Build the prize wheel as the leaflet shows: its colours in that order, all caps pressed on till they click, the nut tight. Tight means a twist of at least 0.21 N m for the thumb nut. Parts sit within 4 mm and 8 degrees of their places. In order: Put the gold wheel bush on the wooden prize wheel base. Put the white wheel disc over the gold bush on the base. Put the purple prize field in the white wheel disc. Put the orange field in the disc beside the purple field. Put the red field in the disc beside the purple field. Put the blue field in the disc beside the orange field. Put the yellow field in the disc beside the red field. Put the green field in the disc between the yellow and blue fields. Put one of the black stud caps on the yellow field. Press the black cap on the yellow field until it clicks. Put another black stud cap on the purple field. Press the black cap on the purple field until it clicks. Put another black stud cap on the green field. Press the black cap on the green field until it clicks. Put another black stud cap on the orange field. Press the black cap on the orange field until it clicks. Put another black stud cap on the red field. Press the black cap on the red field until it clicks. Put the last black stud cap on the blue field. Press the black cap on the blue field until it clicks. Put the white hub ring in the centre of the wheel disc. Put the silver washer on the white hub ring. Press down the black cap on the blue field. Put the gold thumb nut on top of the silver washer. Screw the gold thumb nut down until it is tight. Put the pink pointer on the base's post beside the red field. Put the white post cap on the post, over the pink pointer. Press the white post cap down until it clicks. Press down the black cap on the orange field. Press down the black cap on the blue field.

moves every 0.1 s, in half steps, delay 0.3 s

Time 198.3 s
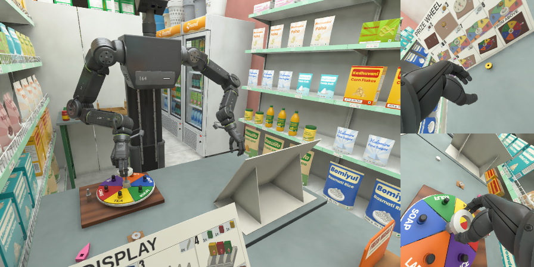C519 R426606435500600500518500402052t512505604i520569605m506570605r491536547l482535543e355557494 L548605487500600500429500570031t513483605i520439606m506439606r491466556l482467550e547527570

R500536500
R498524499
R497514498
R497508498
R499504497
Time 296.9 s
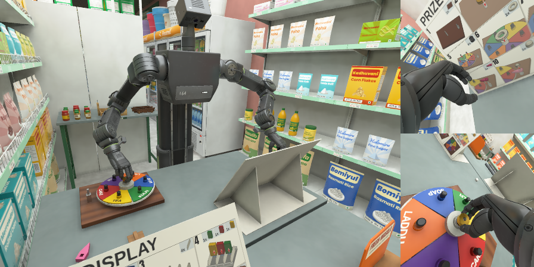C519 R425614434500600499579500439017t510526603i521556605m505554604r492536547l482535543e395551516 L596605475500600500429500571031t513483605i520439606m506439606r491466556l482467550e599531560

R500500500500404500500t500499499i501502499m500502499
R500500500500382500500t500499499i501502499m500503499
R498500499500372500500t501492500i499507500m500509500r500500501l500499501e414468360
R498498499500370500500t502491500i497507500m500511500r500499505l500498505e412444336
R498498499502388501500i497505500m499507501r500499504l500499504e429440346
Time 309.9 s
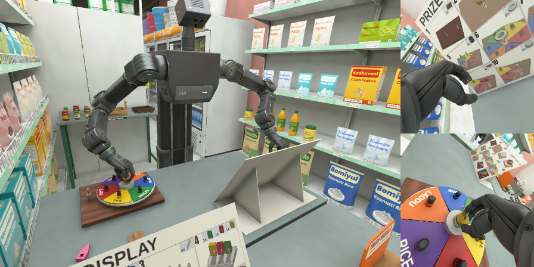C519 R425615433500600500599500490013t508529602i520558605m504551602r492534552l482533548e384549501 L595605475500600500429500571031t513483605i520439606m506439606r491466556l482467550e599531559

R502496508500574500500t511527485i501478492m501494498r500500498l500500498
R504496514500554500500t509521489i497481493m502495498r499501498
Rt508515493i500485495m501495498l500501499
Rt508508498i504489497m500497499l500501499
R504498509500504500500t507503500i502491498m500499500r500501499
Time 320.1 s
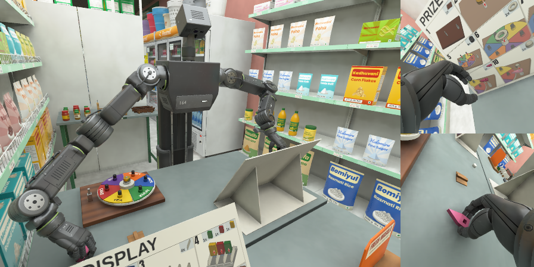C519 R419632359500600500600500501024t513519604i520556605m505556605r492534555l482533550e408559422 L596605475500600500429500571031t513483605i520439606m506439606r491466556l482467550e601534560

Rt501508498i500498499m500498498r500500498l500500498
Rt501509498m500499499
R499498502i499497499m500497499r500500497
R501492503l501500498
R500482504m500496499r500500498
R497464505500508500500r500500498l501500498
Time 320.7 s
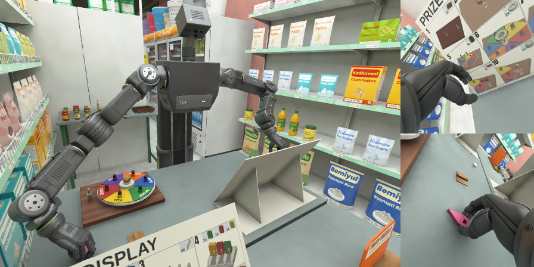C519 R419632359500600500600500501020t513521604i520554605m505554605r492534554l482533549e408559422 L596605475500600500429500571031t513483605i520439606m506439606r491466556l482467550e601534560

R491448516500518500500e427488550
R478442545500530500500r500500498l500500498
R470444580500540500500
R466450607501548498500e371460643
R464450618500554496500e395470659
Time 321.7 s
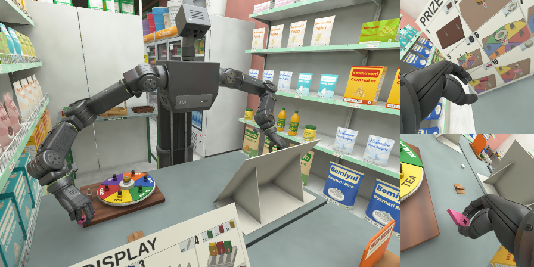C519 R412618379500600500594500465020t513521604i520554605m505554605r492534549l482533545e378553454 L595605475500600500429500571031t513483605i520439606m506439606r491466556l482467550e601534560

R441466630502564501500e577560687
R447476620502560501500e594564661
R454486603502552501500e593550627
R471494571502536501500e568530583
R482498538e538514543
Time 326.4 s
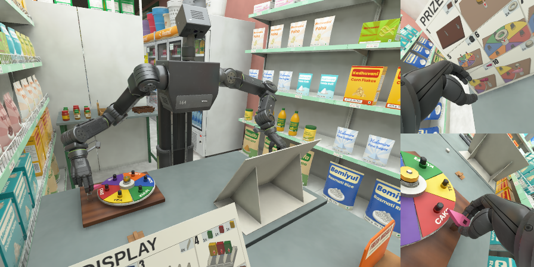C519 R396615417501600501556501417020t512521604i520554605m505553605r492535548l482534544e392566507 L596605475500600500429500571031t513483605i520439606m506439606r491466556l482467550e601534560

hold
hold
hold
Rt500505499m500497499
R500498500t500502500i500499500m500499500
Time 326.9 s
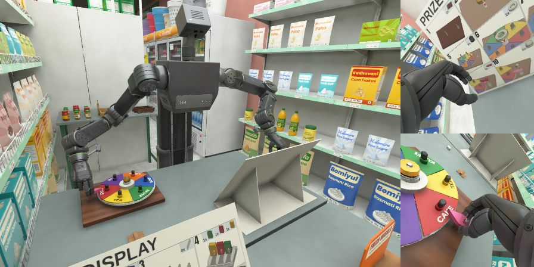C519 R396619417501600501556501417020t512521604i520554605m505554605r492536548l482535544e393567506 L596605475500600500429500571031t513483605i520439606m506439606r491466556l482467550e601534560

R500494500t500499500i500501500m500501500
R500484500t500499500i500502500m500501500
R500462500t500498500i500502500m500502500
R508442498500502500500t500498500i500503500m500503500
R543446486500504500500t500495500i500506500m500507500r500500501l500500501
R581466471500508500500t500494500i500508500m500508500l500498502
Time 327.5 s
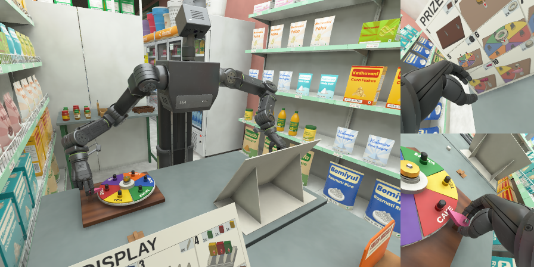C519 R397618417501600501556501417023t512520605i520556605m505555605r492536548l482535544e393567507 L596605475500600500429500571031t513483605i520439606m506439606r491466556l482467550e601534560

R611490460500508500500m500507500r500498505l500499502
R624504454498508499500l501498503e535552460
R629512452498508499500t501500500m501502500r500500503e546560453
R629516452498508499500r500500503l501499502e556564447
R629516452497508501500
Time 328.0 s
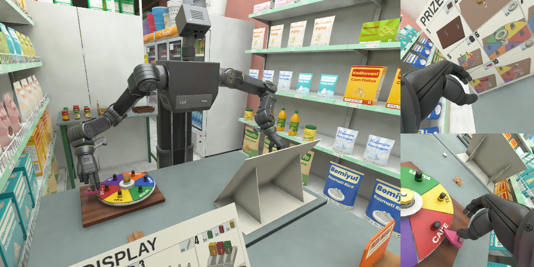C519 R407610413500600502553501415037t512514605i520564605m505563605r492535550l482534546e393567505 L596605476500600500429500571031t513483605i520439606m506439606r491466556l482467550e601534560

R631516453497508501500l500500501
R631516453498508499500l500500501
R632516451498508499500l500500501e567550432
R632518451498508499500l500500501e560540428
R631518453498508499500e564536429
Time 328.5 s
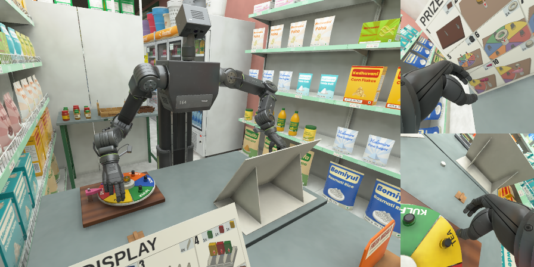C519 R433613404500600501548501412039t513514605i520565605m506565605r492534555l483532548e404580494 L596605475500600500429500571031t513483605i520439606m506439606r491466556l482467550e601534560

R628518454498508499500e560526424
R628518454498508499500e565522424
R628518454498508499500e561516418
R630518455498508499500e569512420
R628518454498508499500e569506417
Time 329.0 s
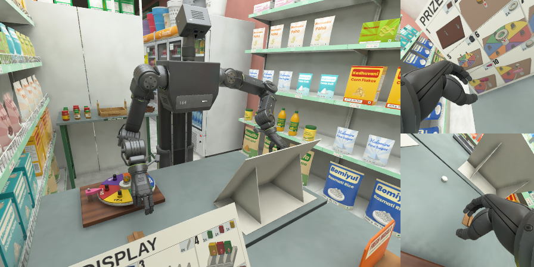C519 R457617395500600501543501410038t513514605i520565605m506565605r492534555l482532549e417589480 L596605475500600500429500571031t513483605i520439606m506439606r491466556l482467550e601534560

R627516456498508499500e565498415
R613516461498506499500e558492420
R591512467498504499500
R556508479
R528504491
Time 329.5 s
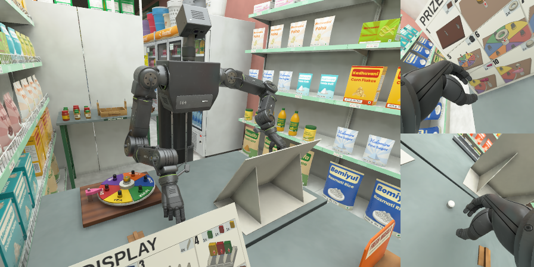C519 R484621385500600500537500407038t513514605i520565605m506565605r492534555l482532550e431591463 L596605475500600500429500571031t513483605i520439606m506439606r491466556l482467550e601534560

hold
hold
R497500501500502500500
hold
hold
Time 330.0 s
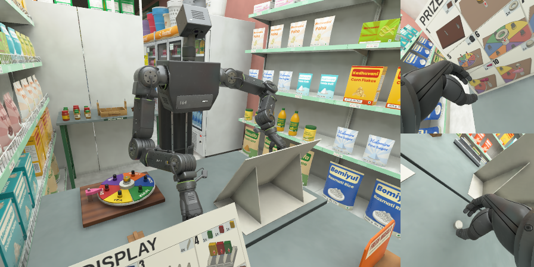C519 R499623380500600500535500406038t513514605i520565605m506565605r492534555l482532550e438590455 L596605475500600500429500571031t513483605i520439606m506439606r491466556l482467550e601534560

hold
hold
hold
hold
R496498500
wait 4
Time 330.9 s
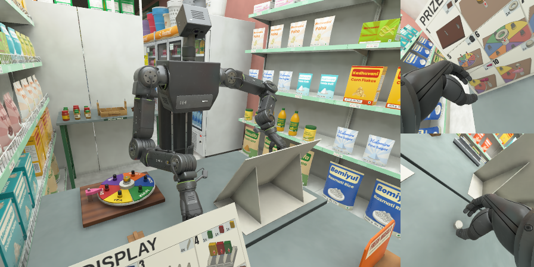C519 R499623380500600500534500406038t513514605i520565605m506565605r492534555l482532550e439590455 L596605475500600500429500571031t513483605i520439606m506439606r491466556l482467550e601534560

R494516499t500505500i500495500m500495500
R491530495
R491540495t500505500i500495500m500495500
R493538496t500505500i500494500m500495500
R496530500t500505500i500495500m500495500
R497520501t500505500i500494500m500495500
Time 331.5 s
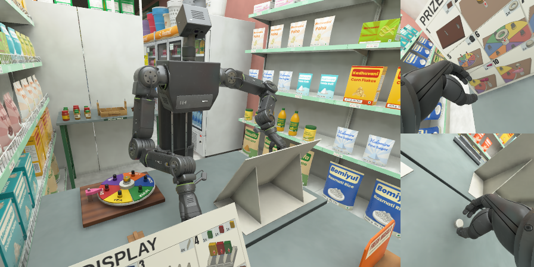C519 R498625379500600500534500406032t513517605i520561605m506562605r492534555l482532550e438590455 L596605475500600500429500571031t513483605i520439606m506439606r491466556l482467550e601534560

Rt500505500i500494500m500495500
Rt500505500i500494500m500495500
R497502501t499500500i500499500m500495500
Rt500504499i499497499m500499500
Rt501509497i499495498m499498498r500500499l500501499
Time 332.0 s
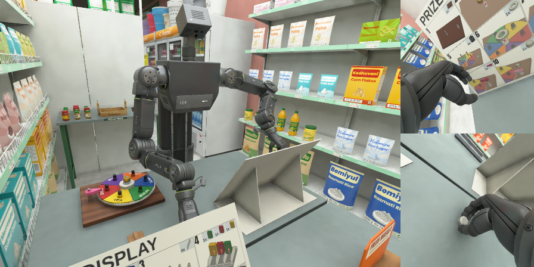C519 R498631379500600500534500406018t513523605i520554606m506555605r492534555l482532550e438590456 L596605475500600500429500571031t513483605i520439606m506439606r491466556l482467550e601534560

Rt501511497r500500497l500500498
Ri499495499m500497499l501500498
Ri499494499l501500498
R497492501r500500498l501500498
R497484501r500500498l500500498
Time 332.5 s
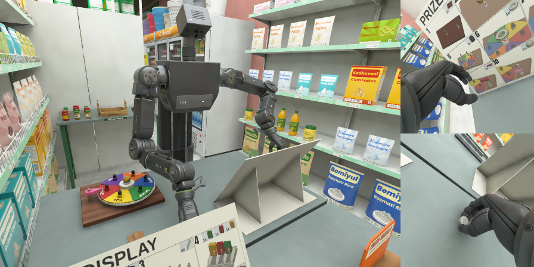C519 R498631379500600500534500406016t513525604i520553606m505553605r492534553l482533548e438590456 L596605475500600500429500571031t513483605i520439606m506439606r491466556l482467550e601534560

R494464503
R482448508r499501498l500501499
R450446519
R414456533
R385466542r500501499l500501499
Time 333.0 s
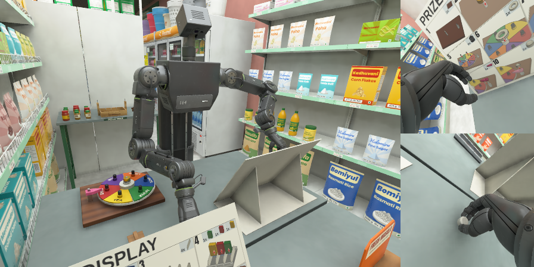C519 R497628379500600499534500406015t513525604i520552606m506553605r492534550l482533546e438590456 L596605475500600500429500571031t513483605i520439606m506439606r491466556l482467550e601534560

R374470547
R370472550
R370474550
R370474550
R370474550
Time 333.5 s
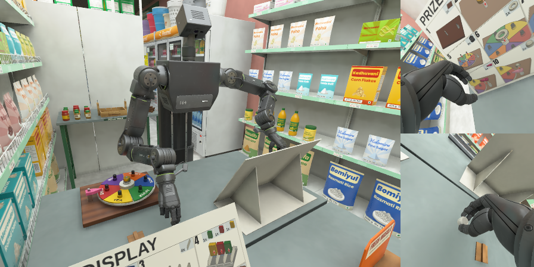C519 R479620386500600499534499406015t513525604i520552606m506553605r492535549l482534544e424589462 L596605475500600500429500571031t513483605i520439606m506439606r491466556l482467550e601534560

R370474550
R370474550
R370474550
R370474550
R370476550
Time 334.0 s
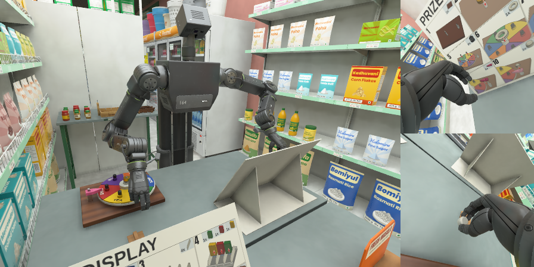C519 R453614396500600499534499406015t513525604i520552606m506553605r492535549l482534544e402581476 L596605475500600500429500571031t513483605i520439606m506439606r491466556l482467550e601534560

R370478550
R368480549e458418584
R368482549e488442588
R367484550e515470590
R370486550e534492582
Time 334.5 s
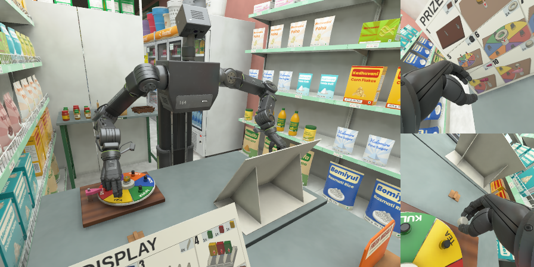C519 R427610406501600500534499406015t513525604i520552606m506553605r492535549l482534544e385565492 L596605475500600500429500571031t513483605i520439606m506439606r491466556l482467550e601534560

R384488544e542508563
R405490537e542520543
R438494524e532518525
Re517514510 L500500500
hold
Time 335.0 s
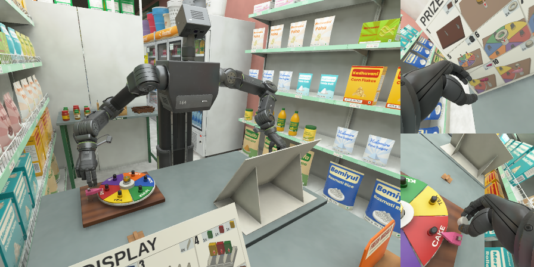C519 R401606415500600499534499406015t513525604i520552606m506553605r492535549l482534544e387558509 L596605476500600500429500571031t513483605i520439606m506439606r491466556l482467550e601534560

R496500502
hold
Rt502508498i499494498m500496498
hold
hold
hold
